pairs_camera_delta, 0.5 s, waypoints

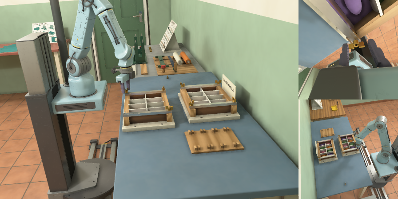R -115 -62 1473, 6 92 39, -42 38 -83, 44. Base. Camera 603, -7 -92 -39

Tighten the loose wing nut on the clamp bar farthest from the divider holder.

position x=-12 y=-2 z=-5 rotation rx=+0.0 ry=-0.2 rz=-0.3 | base forward=+0 left=+0 turn_left=+0.0
